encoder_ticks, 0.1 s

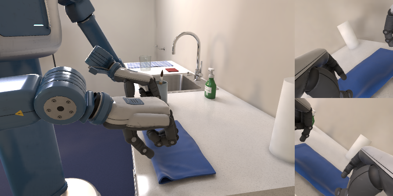R joints 42 32 -59 95 67 -37 -14, 733 31 995, 12 33 -93, 49 80 35, 18, tips 21 39 177, 22 93 178, 9 62 105, -14 57 94, -30 55 84. L joints 4 31 -41 132 -26 -94 79, 576 202 994, 33 3 -94, -79 -54 -29, 18, tips 21 -39 176, 22 -94 178, 9 -62 106, -14 -57 93, -31 -55 85. Torso joints 575. Camera 975 -322 1282, -58 75 -33, 80 60 -3
2528,2414,1373,3131,2811,1623,1884,18,21,39,177,22,93,178,9,62,105,-14,57,94,-30,55,84,2097,2403,1581,3544,1752,982,2943,18,21,-39,176,22,-94,178,9,-62,106,-14,-57,93,-31,-55,85,575

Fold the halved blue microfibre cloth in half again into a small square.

2552,2410,1347,3123,2900,1612,1732,18,21,38,177,21,94,178,9,62,105,-14,57,94,-30,56,84,2126,2461,1602,3541,1881,1071,2894,18,21,-39,177,21,-95,178,9,-62,105,-14,-57,93,-30,-55,84,575
